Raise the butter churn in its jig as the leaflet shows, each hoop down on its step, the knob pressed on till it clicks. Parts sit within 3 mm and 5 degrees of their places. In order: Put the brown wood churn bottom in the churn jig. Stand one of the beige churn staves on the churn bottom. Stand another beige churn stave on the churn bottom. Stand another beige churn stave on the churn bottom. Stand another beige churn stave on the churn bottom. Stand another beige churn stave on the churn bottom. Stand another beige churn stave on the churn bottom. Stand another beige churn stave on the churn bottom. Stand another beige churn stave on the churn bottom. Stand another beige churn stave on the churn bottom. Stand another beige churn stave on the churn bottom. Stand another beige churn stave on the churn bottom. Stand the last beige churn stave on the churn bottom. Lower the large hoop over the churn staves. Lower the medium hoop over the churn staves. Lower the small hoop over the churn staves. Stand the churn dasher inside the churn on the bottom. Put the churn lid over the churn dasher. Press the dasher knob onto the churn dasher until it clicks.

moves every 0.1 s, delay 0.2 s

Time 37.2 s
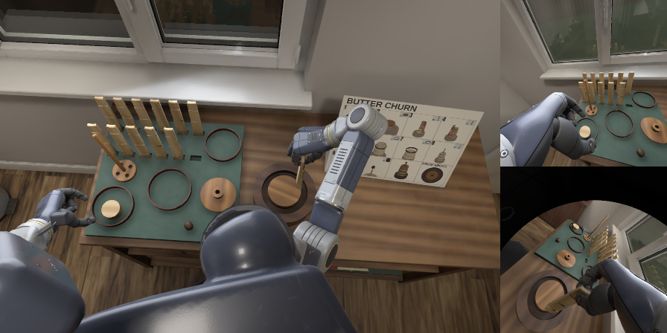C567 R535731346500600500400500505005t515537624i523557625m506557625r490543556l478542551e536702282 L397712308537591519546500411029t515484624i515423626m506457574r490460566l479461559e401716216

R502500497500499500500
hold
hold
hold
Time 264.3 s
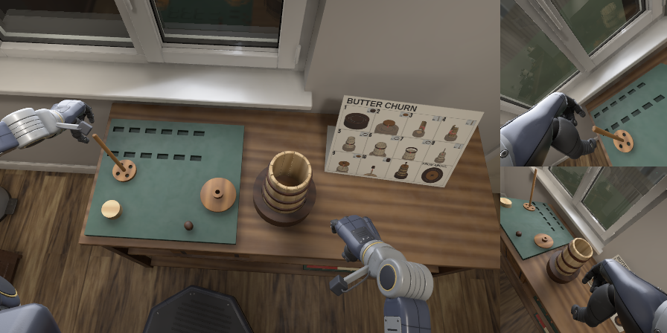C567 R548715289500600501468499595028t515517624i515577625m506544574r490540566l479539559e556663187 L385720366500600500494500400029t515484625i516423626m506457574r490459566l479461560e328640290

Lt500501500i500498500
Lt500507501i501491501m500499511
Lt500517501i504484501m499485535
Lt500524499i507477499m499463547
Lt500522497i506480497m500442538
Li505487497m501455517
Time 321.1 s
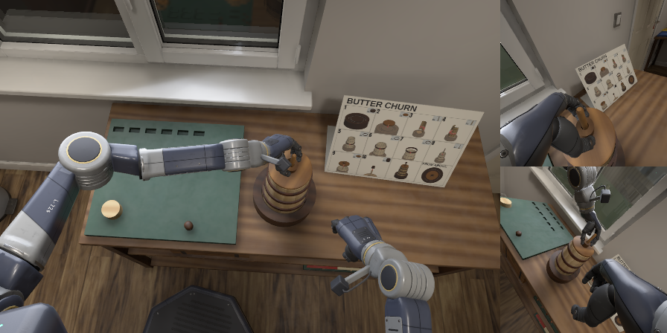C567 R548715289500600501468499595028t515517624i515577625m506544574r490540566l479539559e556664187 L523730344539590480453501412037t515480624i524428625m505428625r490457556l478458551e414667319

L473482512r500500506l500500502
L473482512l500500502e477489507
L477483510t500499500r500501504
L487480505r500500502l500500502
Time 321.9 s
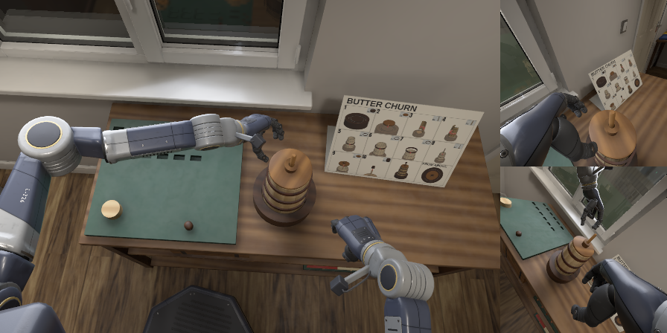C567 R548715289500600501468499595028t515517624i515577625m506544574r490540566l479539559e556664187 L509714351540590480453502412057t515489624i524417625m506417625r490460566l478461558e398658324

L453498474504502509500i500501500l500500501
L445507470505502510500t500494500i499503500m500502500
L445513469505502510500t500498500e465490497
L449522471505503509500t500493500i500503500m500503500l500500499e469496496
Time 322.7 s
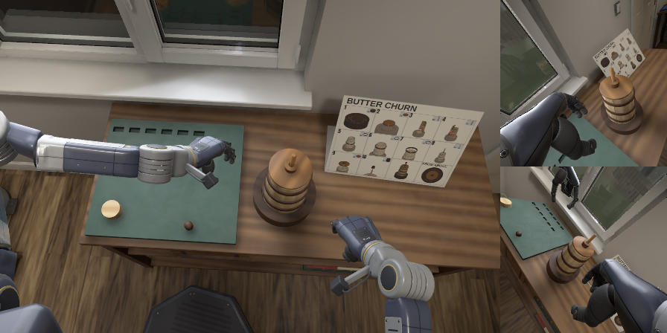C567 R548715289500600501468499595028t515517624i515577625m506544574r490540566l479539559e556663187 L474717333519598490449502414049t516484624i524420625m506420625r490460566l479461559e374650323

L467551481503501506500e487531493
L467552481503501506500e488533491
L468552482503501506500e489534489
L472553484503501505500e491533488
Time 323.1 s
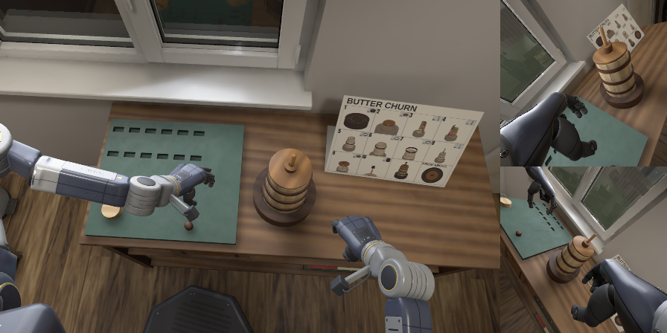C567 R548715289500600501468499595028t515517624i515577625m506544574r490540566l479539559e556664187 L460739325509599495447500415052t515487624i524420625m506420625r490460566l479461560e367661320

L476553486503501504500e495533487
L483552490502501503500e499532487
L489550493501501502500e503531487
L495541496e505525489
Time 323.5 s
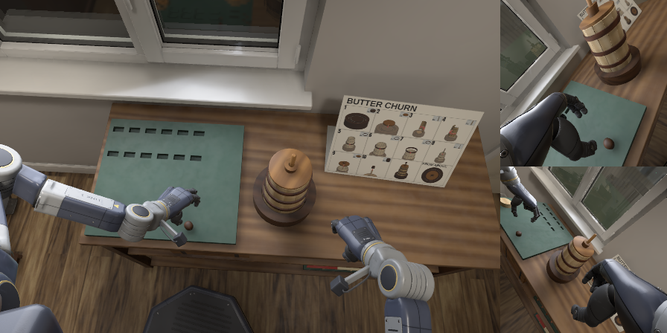C567 R548715289500600501468499595028t515517624i515577625m506544574r490540566l479539559e556664187 L447763319502600499445500416052t515487624i524420625m506420625r490460566l478461560e363676315

L498529498e506519492
L499515499e504510496
hold
hold
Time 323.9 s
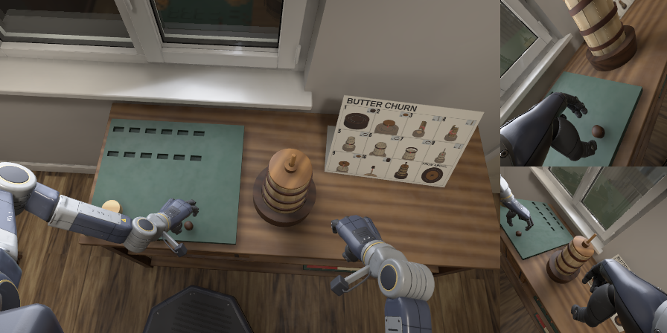C567 R548715289500600501468499595028t515517624i515577625m506544574r490540566l479539559e556664187 L445782317500600500445500417052t515487624i524420625m506420625r490460566l478461560e365688310

hold
hold
hold
L499500500
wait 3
L499508500
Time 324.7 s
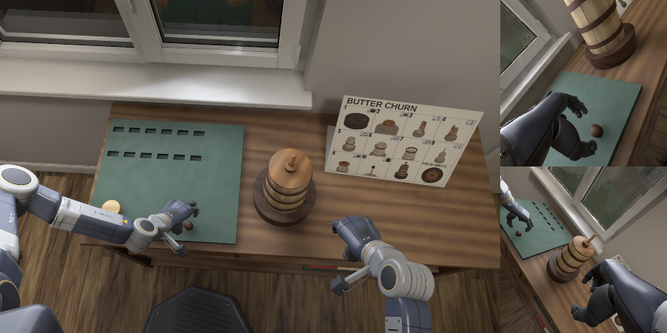C567 R548715289500600501468499595028t515517624i515577625m506544574r490540566l479539559e556664187 L445782317500600500445500417052t515487624i524420625m506420625r490460566l478461560e365688310

L499517500
L499520500
L499519500e506511495
L499516499e506509496
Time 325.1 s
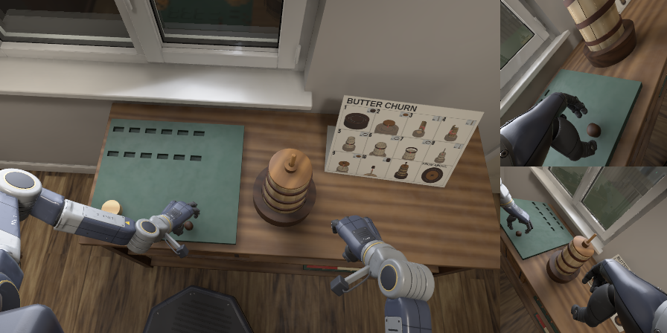C567 R548715289500600501468499595028t515517624i515577625m506544574r490540566l479539559e556664187 L445787317500600500445500417052t515487624i524420625m506420625r490460566l478461560e366690309

L499513499e504508495
L499508499e502505497
hold
hold
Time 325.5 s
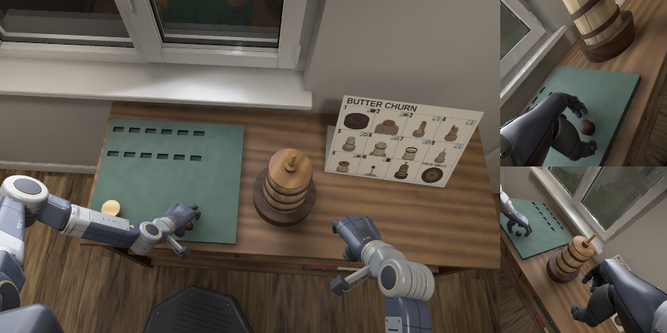C567 R548715289500600501468499595028t515517624i515577625m506544574r490540566l479539559e556664187 L445794317500600500445500417052t515487624i524420625m506420625r490460566l478461560e368695306

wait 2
L499499501
Lt500496500i500504500m500504500
Lt500495500i500505500m500505500
L499500500m500505500
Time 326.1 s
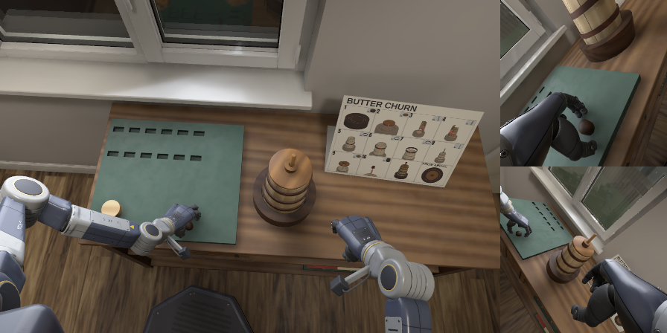C567 R548715289500600501468499595028t515517624i515577625m506544574r490540566l479539559e556664187 L445794317500600500445500417052t515487624i524420625m506420625r490460566l478461560e368695306

Lt500496500i500505500m500505500
Lt500496500i500505500m500505500
Lm500505500
Lt499496500i500504500m500505500
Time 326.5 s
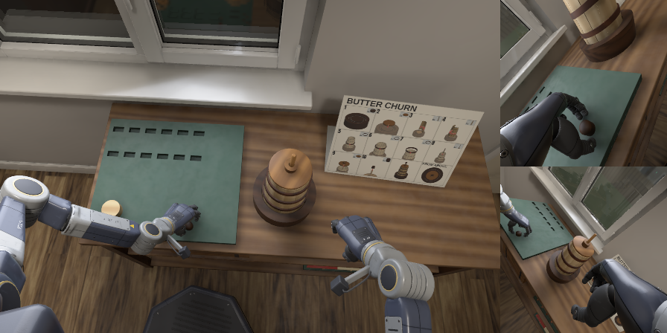C567 R548715289500600501468499595028t515517624i515577625m506544574r490540566l479539559e556664187 L445794318500600500445500417042t515482624i524425625m506425625r490460566l478461560e368695306

Lt499496500i500504500m500505500
Lt500496500i500504500m500505500
Lt500496500i500504500m500505500
Lt500496500i500504500m500505500
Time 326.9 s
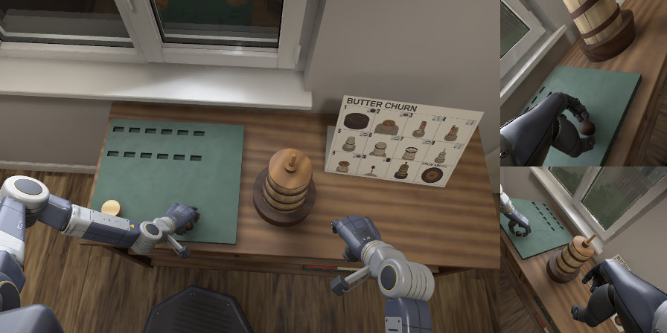C567 R548715289500600501468499595028t515517624i515577625m506544574r490540566l479539559e556664187 L445794318500600500445500417031t515477624i524431625m506432625r490460566l478461560e368695306

Lt500495500i500504500m500505500
Lt500495500i500504500m500505500
Lt500500499i500505500m500501500
Lt500496499i500501500m500502499
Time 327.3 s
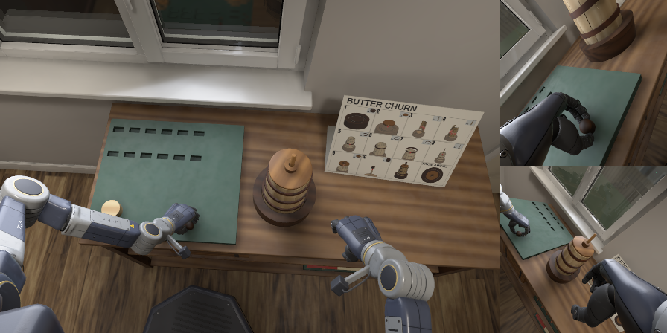C567 R548715289500600501468499595028t515517624i515577625m506544574r490540566l479539559e556664187 L445794318500600500445500417023t515474625i524435625m506437625r490460566l478461560e368695306

Lt501489497i499504499m500504498r500500498l500500498
Lt502483496i499505498m500506497r500500497l501500497
Lt501487497i499505498m500505498
Li499506498m500506498r500500497l501499497
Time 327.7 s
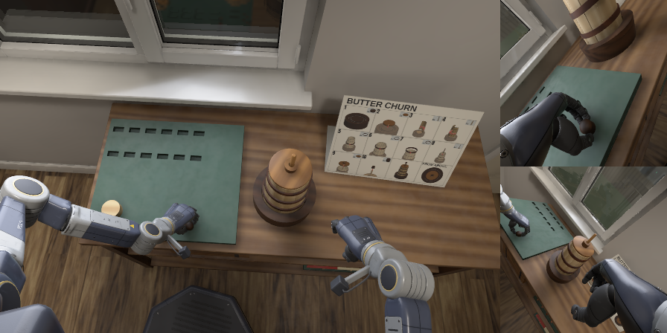C567 R548715289500600501468499595028t515517624i515577625m506544574r490540566l479539559e556664187 L445794318500600500445500417021t515473624i524436626m506438625r490460566l478461560e368695306

Lt501488497i499507498r500500497
Lt501487497l500500498
Lm499507497r500500497l500500498
Ll500500498
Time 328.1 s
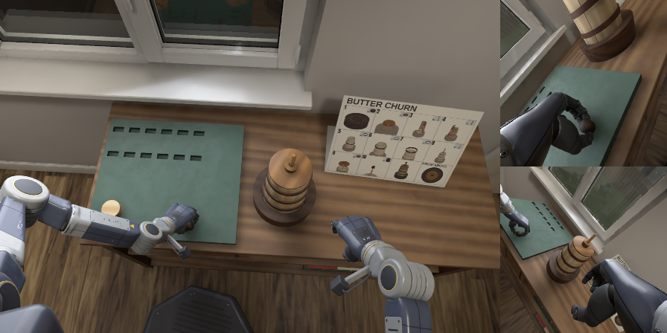C567 R548715289500600501468499595028t515517624i515577625m506544574r490540566l479539559e556664187 L445794318500600500445500417019t515472624i524436625m507439625r490460562l479460556e368695306

Lt501486496r500499497l500499498
Li499507498l500499498
Ll500499498
Lt501485496i499508498r499499498
Lm500507497l500499499
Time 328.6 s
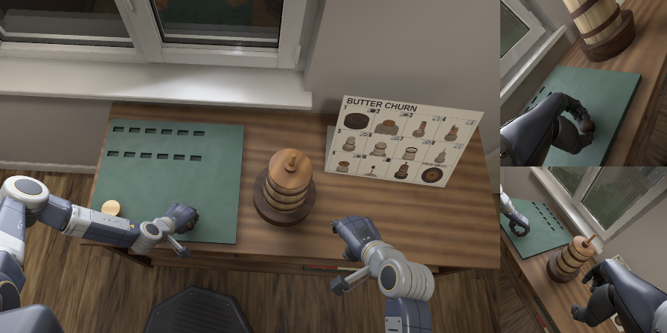C567 R548715289500600501468499595028t515517624i515577625m506544574r490540566l479539559e556664187 L445794318500600500445500417019t515471624i524436625m506439625r490459558l478459553e368695306

hold
Lr500498499
Lt501484495i498509497m500508497
L499499499
L498494499t501483495
L498488499
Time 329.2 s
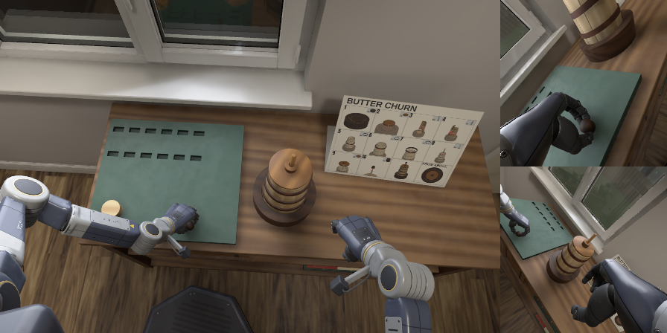C567 R548715289500600501468499595028t515517624i515577625m506544574r490540566l479539559e556664187 L445794318500600500445500417019t515471624i524436625m506439625r490457556l478458551e368695306

L499478500
L500469500e495481511
L503461502e498475515
L510456503e502473516
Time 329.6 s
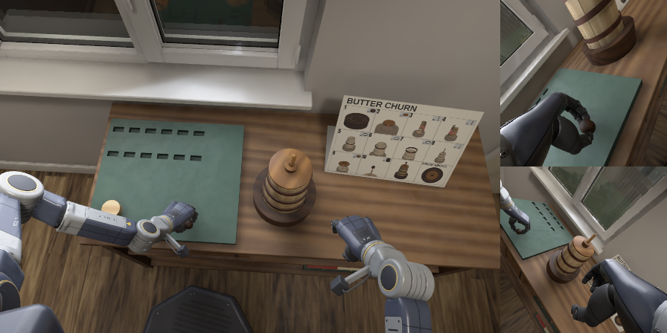C567 R548715289500600501468499595028t515517624i515577625m506544574r490540566l479539559e556664187 L445787318500600500445500417019t515471624i523436625m506439625r490457556l478458551e366692308

L518454505e510473517
L525454508500501500500e517473518
L530453509e521473517
L532453509500501500500e524471516
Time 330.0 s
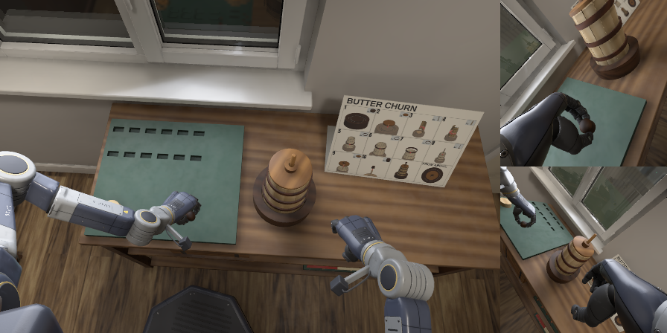C567 R548715289500600501468499595028t515517624i515577625m506544574r490540566l479539559e556664187 L450768320500600500445500417019t515471624i523437625m506439625r490457556l478458551e367681314

L531453509500501500500
L531453509500501500500
L530454510500501500500e522471509
L529454510e523471507
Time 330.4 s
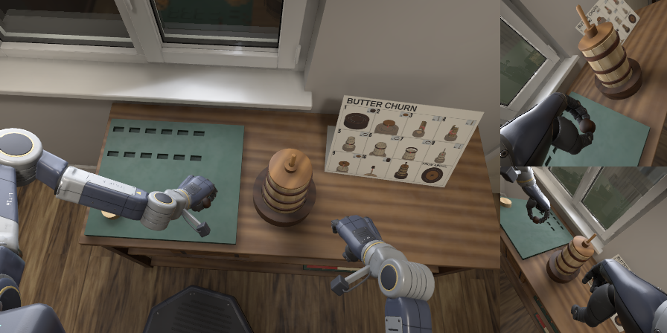C567 R548715289500600501468499595028t515517624i515577625m506544574r490540566l479539559e556664187 L465747324500600500443500418019t515471624i523437625m506439625r490457556l478458551e377669321

L530454510500501500500e521472505
L530454510500502500500e521474503
L531454510e524477501
Re500500501 L532456510e525480499
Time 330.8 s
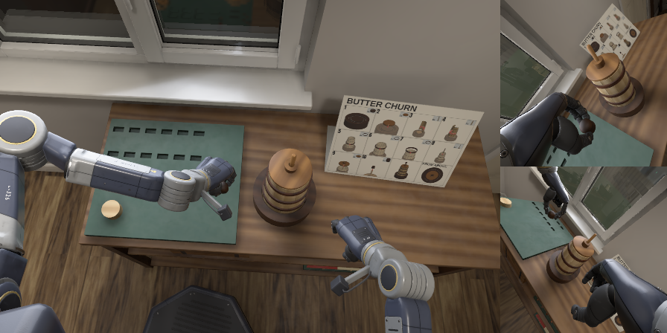C567 R548715289500600501468499595028t515517624i515577625m506544574r490540566l479539559e556664187 L480725330500600500442500419019t515471624i523437625m506439625r490457556l478458551e389654324

L536461512501501499500e531482497
L540468513
L544476514500502499500
L547486515
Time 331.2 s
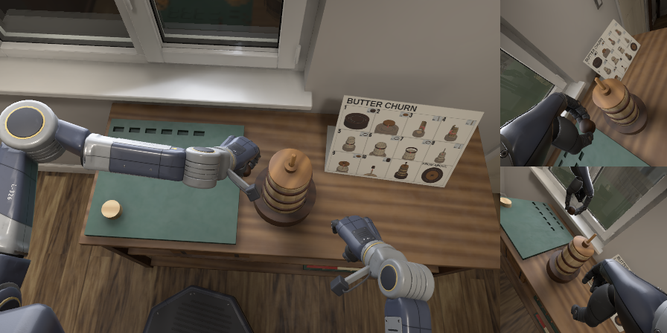C567 R548716289500600501468499595028t515517624i515577625m506544574r490540566l479539559e556664187 L494710334500600500441500420019t515471624i523437625m506439625r490457556l478458551e398647324

L547494515500501500500e547503485
L544499514501501500500
L534503512
L521507508501501499500
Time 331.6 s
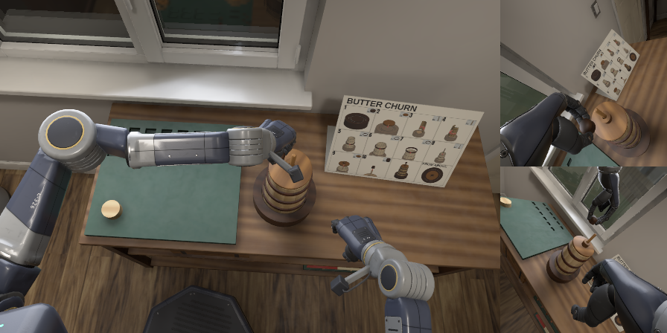C567 R548716289500600501468499595028t515517624i515577625m506544574r490540566l479539559e556664187 L515704341499600499439499421019t515471624i523437625m506439625r490457556l478458551e417647319

L508505504
L500502501
hold
hold
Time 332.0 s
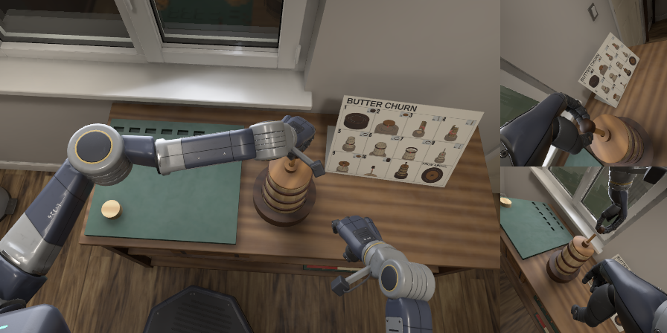C567 R548715289500600501468499595028t515517624i515577625m506544574r490540566l479539559e556664187 L524706344500600500438499422019t515471624i523437625m506439625r490457556l478458551e428650314

hold
hold
hold
hold
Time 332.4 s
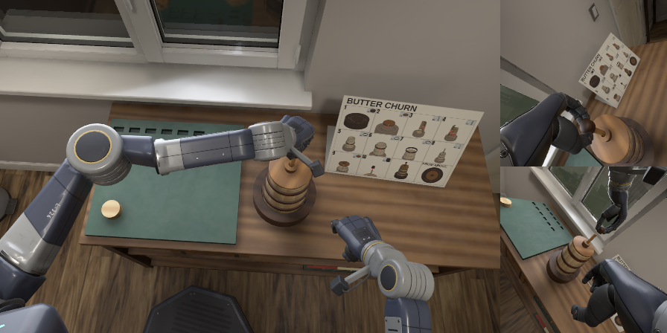C567 R548715289500600501468499595028t515517624i515577625m506544574r490540566l479539559e556664187 L524707344500600500438500422019t515471624i523437625m506439625r490457556l478458551e428650314

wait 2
Re500496502 L498503501e502499499
L498506502
L497508502
L497509501
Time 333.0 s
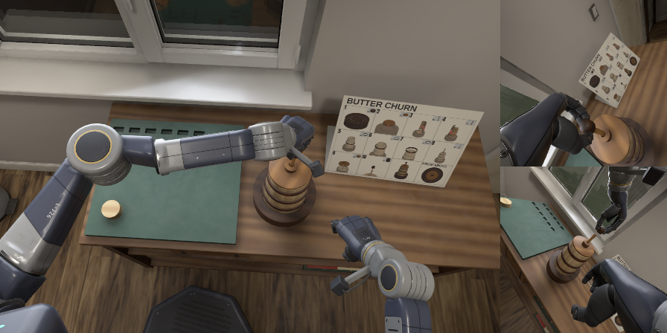C567 R548715289500600501468499595028t515517624i515577625m506544574r490540566l479539559e556663187 L524707345500600500438500422019t515471624i523437625m506439625r490457556l478458551e428650314

L497507501
L497507499
L498506499
L498505499
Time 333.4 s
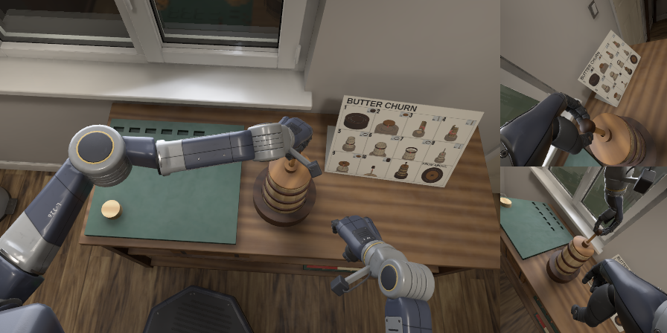C567 R548715289500600501468499595028t515517624i515577625m506544574r490540566l479539559e556663187 L523711345500600500438500422019t515471624i523437625m506439625r490457556l478458551e428652314

L498505499
L498505499
L499504499
L499504499
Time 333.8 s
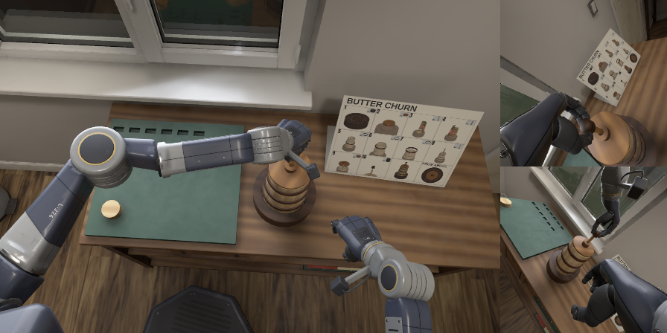C567 R548715289500600501468499595028t515517624i515577625m506544574r490540566l479539559e556663187 L523714345500600500438500422019t515471624i523437625m506439625r490457556l478458551e428654314

L498503499
L498504499
L498506499
L498507500
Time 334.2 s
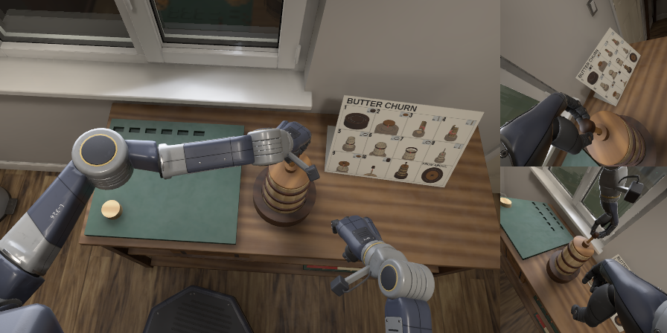C567 R548715289500600501468499595028t515517624i515577625m506544574r490540566l479539559e556663187 L523715345500600500438500422018t515471624i523437625m506439625r490457556l478458551e428654314

hold
hold
hold
hold
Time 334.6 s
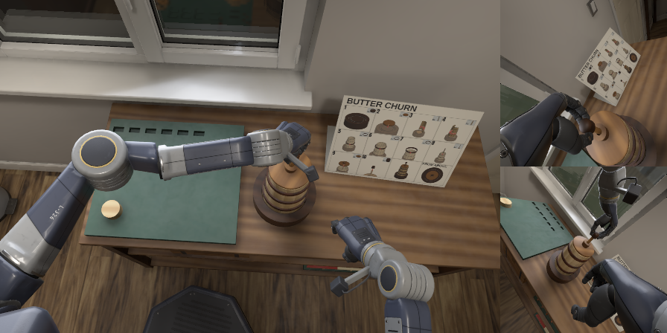C567 R548715288500600501468499595028t515517624i515577625m506544574r490540566l479539559e556663187 L523716345501600500438501422018t515471624i523437625m506440625r490457556l478458551e428655314

hold
L498503499t501491498i500504499m500503499
L498502499t501500500i500501500m500501500
L498500499t500502500i500498500m500498500
L498499499t500502500i500497500m500497500
Lt500503500i500496500m500496500
L498497499t500507500i500492500m500489500r500501502l500501501
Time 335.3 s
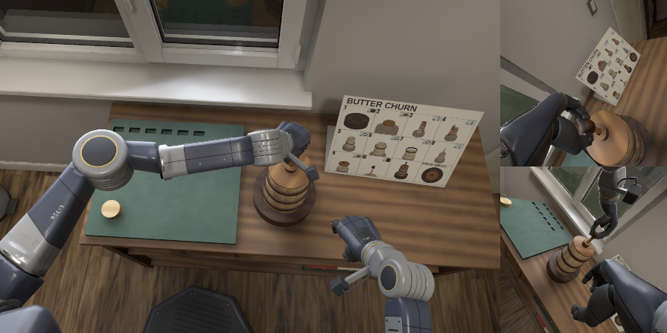C567 R548715289500600501468499595028t515517624i515577625m506544574r490540566l479539559e556663187 L523716345500600500438500422021t515474624i524436625m506440625r490457556l478458551e428655314

Lt500513500i500486500m500483500r500504504l501502505
L498497499t500511500r500501505l500501503
L499489499t500507500r500501503l501502505
L498479499r500499505l500501504e500487501
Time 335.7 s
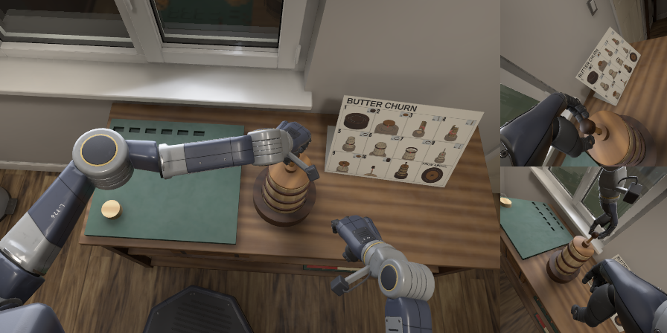C567 R548715289500600501468499595028t515517624i515577625m506544574r490540566l479539559e556663187 L523716345500600500438500422037t515480624i524428625m507429625r490458557l478459553e428655314

L492473496500499500500
L483471492500497500500
L468476486500493500500r500500502l501500501
L454482480500489500500l501500501
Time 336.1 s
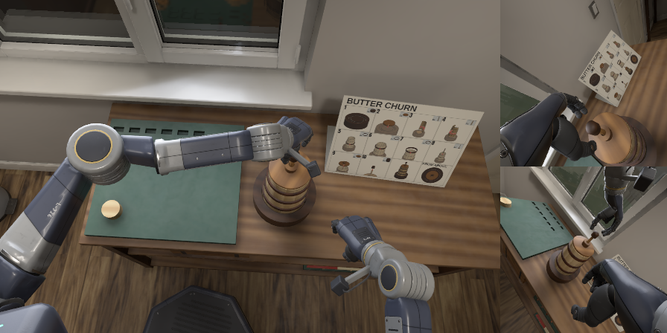C567 R548716289500600501468499595028t515517624i515577625m506544574r490540566l479539559e556664187 L522708345500600500438500421052t515487624i524420625m507420625r490459563l478461558e426650315

L448484477500488500500r500501501e465480512
L449485477499488500500r500501501
L457488481499490501500
L467491485499492501500
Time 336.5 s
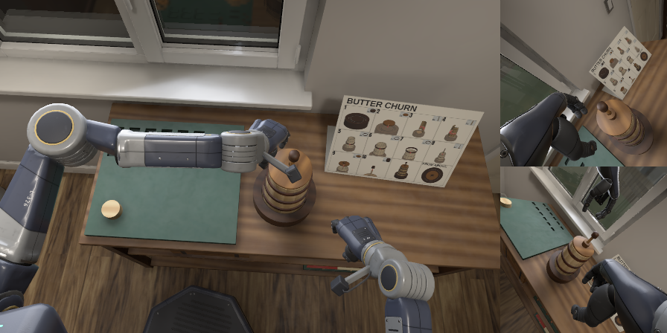C567 R548715289500600501468499595028t515517624i515577625m506544574r490540566l479539559e556664187 L505699338501600501450501414052t515487624i524420625m507420625r490459565l479461559e412642321

L482494491
L493498497
hold
hold
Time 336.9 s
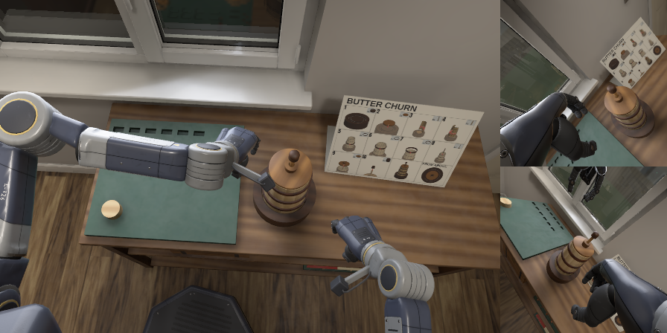C567 R548715289500600501468499595028t515517624i515577625m506544574r490540566l479539559e556663187 L491695331501600500460501408052t515487624i524420625m507420625r490460566l479461559e402638322

hold
hold
hold
hold
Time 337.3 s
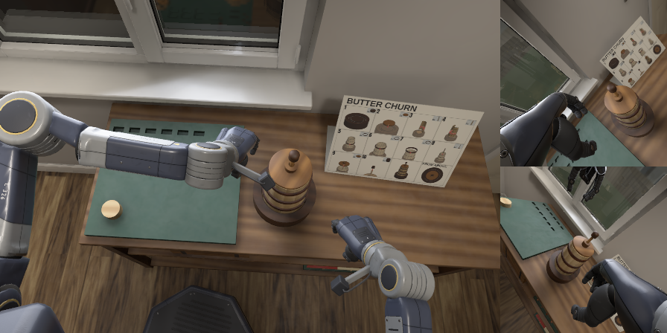C567 R548715289500600501468499595028t515517624i515577625m506544574r490540566l479539559e556663187 L491695332500600500460500408052t515487624i524420625m507420625r490460566l479461559e402638322

hold
hold
hold
hold
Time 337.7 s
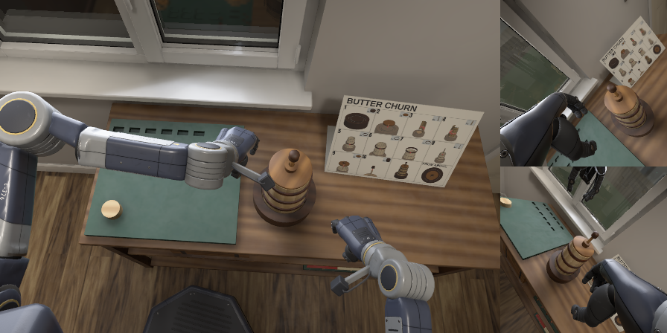C567 R548715289500600501468499595028t515517624i515577625m506544574r490540566l479539559e556663187 L491695331500600500460500408052t515487624i524420625m507420625r490460566l479461559e402638322

hold
hold
hold
hold
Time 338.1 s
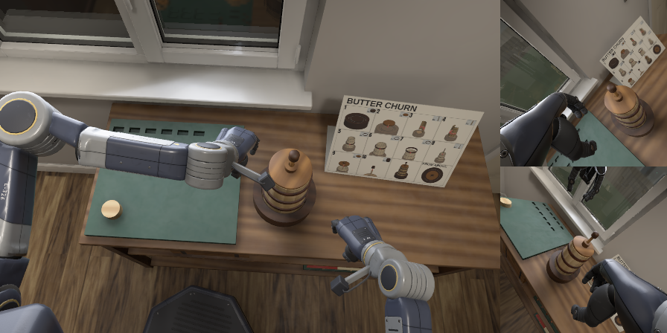C567 R548715289500600501468499595028t515517624i515577625m506544574r490540566l479539559e556663187 L491695331500600500460500408052t515487624i524420625m507420625r490460566l479461559e402638322

done
